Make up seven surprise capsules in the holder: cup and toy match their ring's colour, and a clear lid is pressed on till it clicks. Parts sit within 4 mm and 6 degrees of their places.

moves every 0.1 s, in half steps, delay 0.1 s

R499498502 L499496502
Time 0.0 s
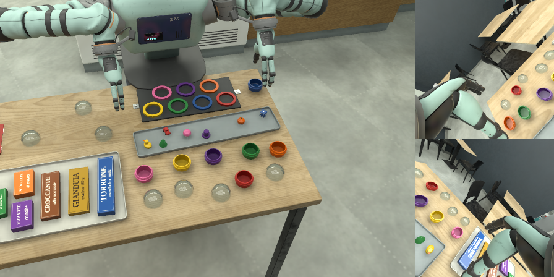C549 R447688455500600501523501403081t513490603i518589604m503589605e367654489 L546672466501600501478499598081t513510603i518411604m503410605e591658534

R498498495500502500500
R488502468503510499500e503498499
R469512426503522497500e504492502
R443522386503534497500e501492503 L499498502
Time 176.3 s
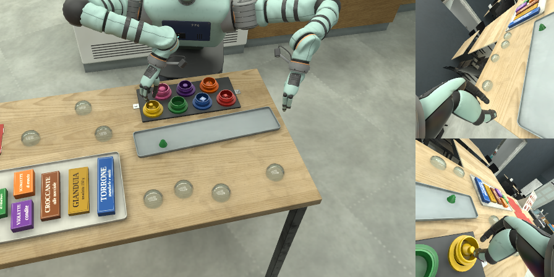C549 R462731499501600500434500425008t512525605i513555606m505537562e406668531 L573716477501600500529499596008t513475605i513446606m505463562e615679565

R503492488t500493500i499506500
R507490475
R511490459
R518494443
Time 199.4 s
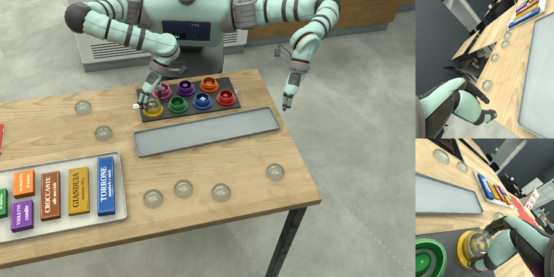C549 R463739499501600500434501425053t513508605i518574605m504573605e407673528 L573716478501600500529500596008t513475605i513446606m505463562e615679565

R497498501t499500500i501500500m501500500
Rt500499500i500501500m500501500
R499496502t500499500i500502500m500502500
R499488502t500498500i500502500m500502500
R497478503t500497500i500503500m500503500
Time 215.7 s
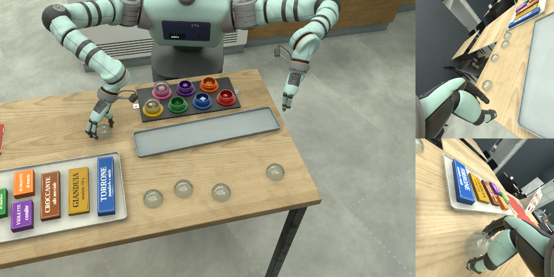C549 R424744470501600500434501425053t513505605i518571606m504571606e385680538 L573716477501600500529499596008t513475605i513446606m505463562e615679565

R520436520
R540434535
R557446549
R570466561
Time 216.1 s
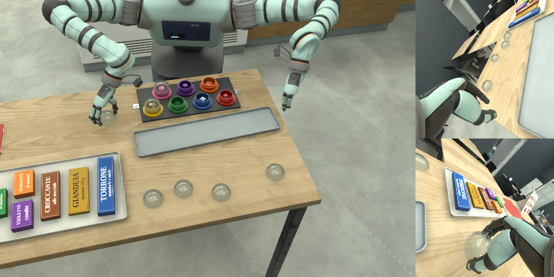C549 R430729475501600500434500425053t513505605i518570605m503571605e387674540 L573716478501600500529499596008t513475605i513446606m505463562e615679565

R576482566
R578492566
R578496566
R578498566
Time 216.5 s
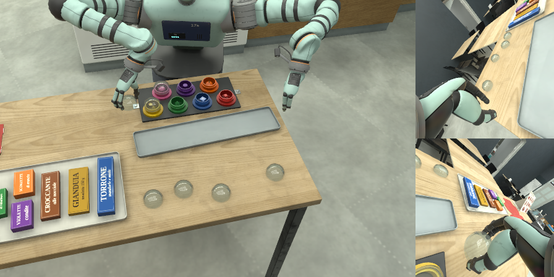C549 R447726489500600500434500425053t513505605i518570605m503571605e394668538 L573716478501600500529499596008t513475605i513446606m505463562e615679565

R578500566
R579500565
R578500566e569498471
R578500566
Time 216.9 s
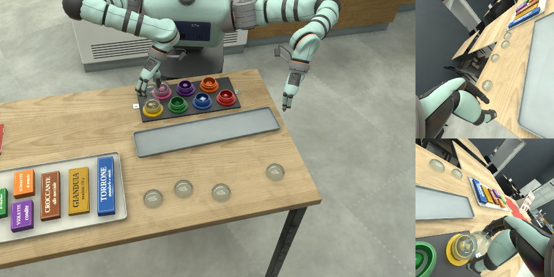C549 R464726503500600500434500425053t513505605i518570605m503571605e407664534 L573716478501600500529499596008t513475605i513446606m505463562e615679565

R578500566
R578502566
R571508561
R564514554
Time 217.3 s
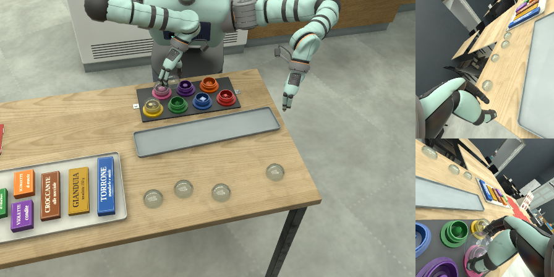C549 R479727516500600500434500425053t513505605i518570605m503571605e424662530 L573716478501600500529499596008t513475605i513446606m505463562e615679565

R547520542
R531524529
R515524515
R504518506
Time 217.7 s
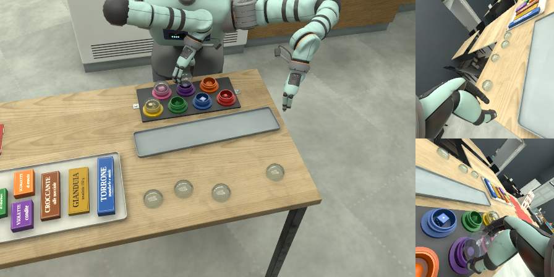C549 R491732525500600500434500425053t513505605i518570605m503571605e438665528 L573716478501600500529499596008t513475605i513446606m505463562e614679564

hold
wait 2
R499498502
hold
hold
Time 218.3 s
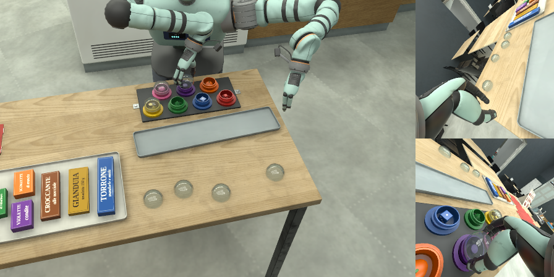C549 R491734526501600500434501425053t513505605i518570605m503571605e440667527 L573716478501600500529500596008t513475605i513446606m505463562e615679565

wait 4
R494500499
R492504499
R494506499
R497506501
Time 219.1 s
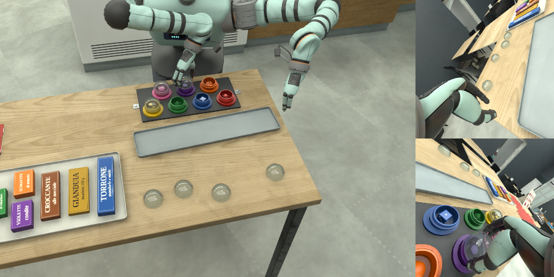C549 R491735525501600500434501425053t513505605i518570605m503571605e439667527 L573716478501600500529500596008t513475605i513446606m505463562e614679565

R499506502
R499506502
R498506504
R497506503
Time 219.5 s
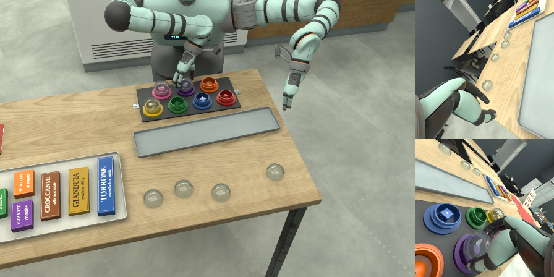C549 R491737525501600500434501425053t513505605i518570605m503571605e439668526 L573716478501600500529500596008t513475605i513446606m505463562e614679565

R497506501
R499504502
R499504502
hold
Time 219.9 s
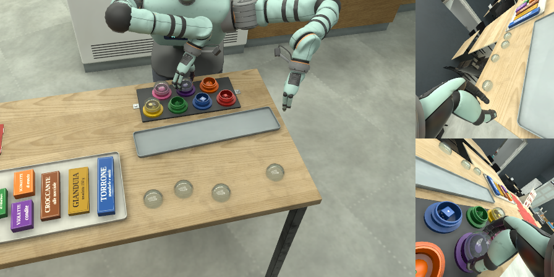C549 R491739525501600500434501425053t513505605i518570605m503571605e440669525 L573716478501600500529500596008t513475605i513446606m505463562e614679565

hold
R497498501
hold
hold
hold
R497498501
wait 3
Rt500511500i500494500m500498500 L497496501
Rt500505500i500497500m500499500 L501498494500502500500t500505500i500495500
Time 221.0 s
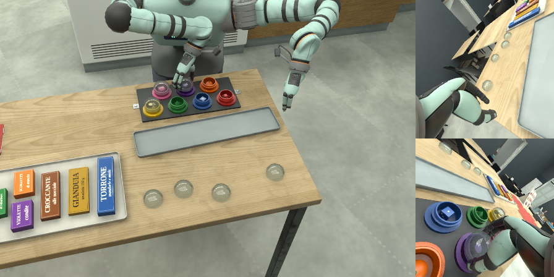C549 R491738525501600500434501425053t513505605i518570605m503570605e439669525 L573716478501600500529500596008t513475605i513446606m505463562e614679564

R497500501t500499500i499500500m500500499 L503502484500504500500t500511500i500489500
R497502501i500501500m500501500 L504508467500508500500t500515500i500485500
R497500501t500499500i500502500m500502500 L505514448501514498500t500518500i500483500
R497490501t500498500i500502500m500503500 L503520427498520499500t500518500i500483500
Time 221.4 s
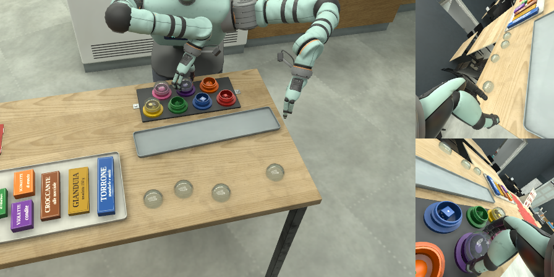C549 R490739525501600500434501425056t513503605i518571605m503571605e439669525 L574718471501600501534499594026t513487605i513433606m505463562e613679561

R497476501t500497500i500504500m500504500 L498524414498522499500
R497456501t500493500i500510500m500509500 L488528408498524499500i500494499
R494438499498498499500i500508500 L479532408498526499500
R475424491498496499500t500498500 L469532415498524499500
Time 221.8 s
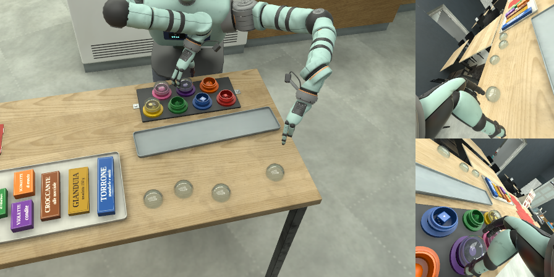C549 R490732525501600500434500425069t513497605i518579605m503578605e438666527 L574724452501600501551498586049t513502605i513419606m505463562e604682545

R452422479500494500500t500501500 L463532425496522498500
R428440469500492500500 L462528442496520498500
R410462461500492500500e396496523 L467526460498514499500
R404480456499492502500 L476522479498508499500
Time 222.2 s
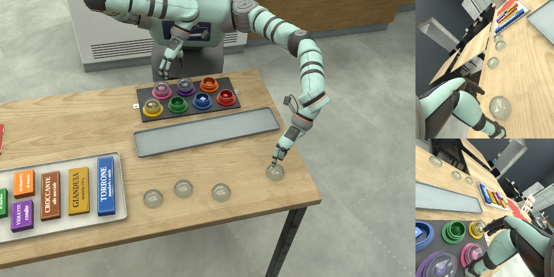C549 R478718519501600500438501421072t513497605i518581605m503581605e423657534 L567731436501600501564499577049t513503605i513419605m505463562e587691527

R402492453499492502500 L488516493498506499500
R402496453499494502500 L496504500
R402498453499494502500
R402498453499492502500
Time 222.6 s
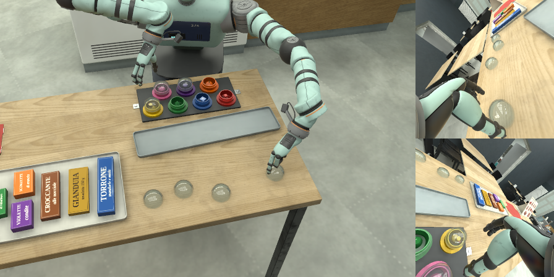C549 R459717509501600500442501418072t513497605i518581605m503581605e400659541 L565735433501600500567499574049t513503605i513419605m505463562e581695522

R402498453500492500500
R402498453500494500500
R402498453499494502500
R405496452497492501500
